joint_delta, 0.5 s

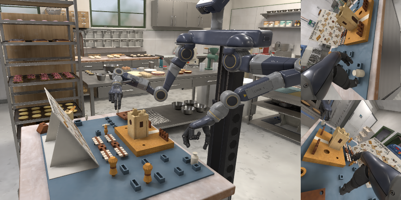R joints 22 33 7 77 54 -104 -76, 521 -232 1022, 13 28 -95, 40 86 31, 96, tips 15 -12 123, 23 106 124, 6 106 125, -10 40 66, -21 39 60. L joints 97 86 -122 120 63 -25 -16, 369 303 991, 18 18 -97, -71 71 0, 54, tips 15 -12 124, 24 -81 125, 6 -81 125, -10 -40 66, -21 -39 60. Torso joints 707. Base. Camera 954 981 1448, -45 -85 -28, -88 47 1

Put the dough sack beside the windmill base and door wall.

Rt500500500i500500500r500500500l500500500 L487453467447471521484501t500500500i500500500m500500500r500500500l501500500 B500500500
